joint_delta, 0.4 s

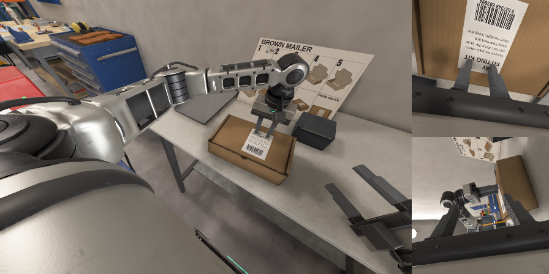R joints 70 76 -112 130 -96 -29 66, 396 -130 987, 64 77 0, 0 0 -100, 80. L joints 77 22 -74 84 76 -99 65, 492 82 937, 1 0 -100, -10 99 0, 30. Torso joints 410. Base. Head 36 48. Camera 103 46 1281, 54 39 -74, 59 -81 0

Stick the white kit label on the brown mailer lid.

R500500500500501500499500 L499512507543509484530501 E501500
